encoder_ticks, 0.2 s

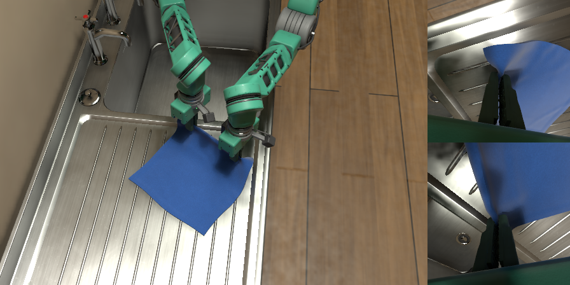R joints -36 -8 60 53 131 127 95, 427 54 41, 9 -2 -100, 96 -26 9, 4. L joints -3 -13 47 78 51 -135 -51, 470 205 40, 9 -3 -100, 96 -25 9, 5. Torso joints 363. Base. Camera 1040 411 1113, -47 -22 -85, -39 92 -2
1639,1957,2734,2648,3539,3490,3128,4,2012,1904,2578,2930,2631,517,1465,5,363,0,0,2048

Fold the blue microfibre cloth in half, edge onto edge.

1635,1949,2738,2652,3535,3497,3128,0,2013,1893,2584,2937,2637,509,1470,0,363,0,0,2048
